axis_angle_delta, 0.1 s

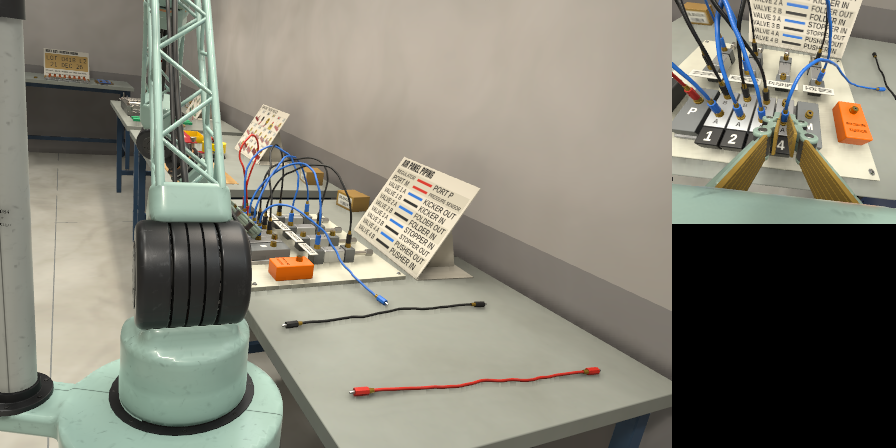R 741 36 85, 34 -64 -68, -89 -46 0, 13. Base. Camera -617 -176 534, 96 -1 -29, 3 -99 13

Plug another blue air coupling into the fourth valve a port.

position: 0.0 0.0 0.0; gripper: 2.5
base: 0.0 0.0 0.0
